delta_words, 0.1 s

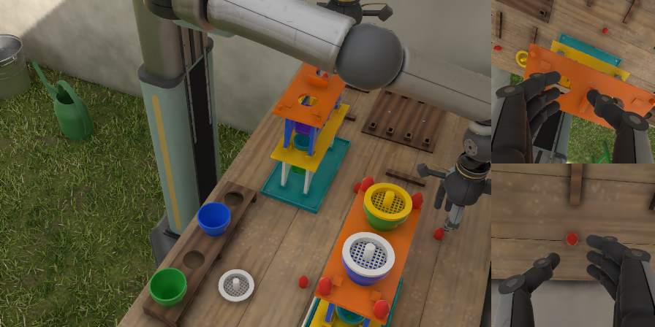R 436 860 658, 1 100 3, 31 -4 95, 35, tips 0 -27 145, 23 26 146, 0 26 146, -23 26 146. L 190 613 898, 2 100 9, -15 9 -98, 35, tips 0 27 144, 23 -25 146, 0 -25 146, -23 -25 146. Base. Camera 943, -1 72 69, 100 1 0

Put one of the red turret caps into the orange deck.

R right 1 down 17 tipaway 0 open 1t500499500i500500500m500501501r500500500 L right 51 away 25 ccw 16 open 2t500501500i500500500m500499500r500500500 B500500500
